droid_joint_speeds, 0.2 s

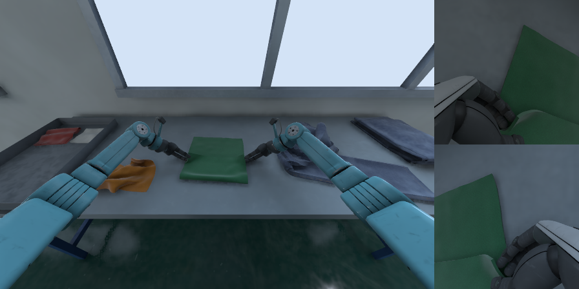R joints 69 24 -46 50 84 -74 65, 638 -134 40, -24 90 -37, 57 -18 -80, 13, tips 15 33 124, 21 62 125, 4 61 126. L joints 70 22 -45 47 83 -74 64, 645 132 40, -24 -90 -37, -57 -18 80, 21, tips 15 -29 124, 21 -65 125, 4 -65 125. Torso joints 237. Base. Head 0 40. Camera 182 0 500, 77 0 -64, 0 -100 0

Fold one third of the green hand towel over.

[-0.02, 0.21, -0.14, 0.17, 0.15, 0.20, -0.11, 0.76, 0.000, -0.028, 0.003, 0.000, 0.030, 0.000, 0.000, 0.030, -0.001, -0.13, 0.18, 0.05, 0.26, -0.01, 0.15, -0.15, 0.71, -0.001, 0.005, 0.001, 0.000, -0.005, 0.000, 0.001, -0.012, 0.000, -0.001, 0.000, 0.000, 0.00, 0.00, 0.00]
